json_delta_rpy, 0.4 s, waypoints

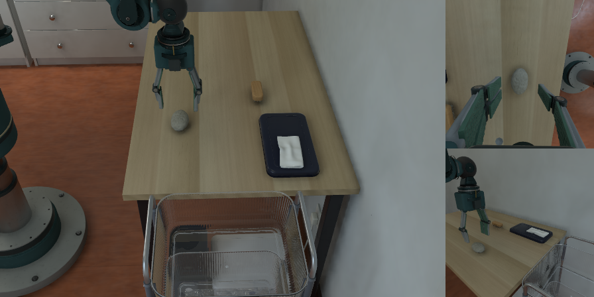R 598 448 94, 0 0 -100, -70 -71 0, 93. Camera 1450 -285 940, -49 54 -68, 74 68 1

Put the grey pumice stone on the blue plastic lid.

{"arm": {"position": {"x": -1.3, "y": -0.2, "z": -67.4}, "rotation": {"roll": 0.1, "pitch": -0.1, "yaw": -0.9}, "grip": 0.53}}
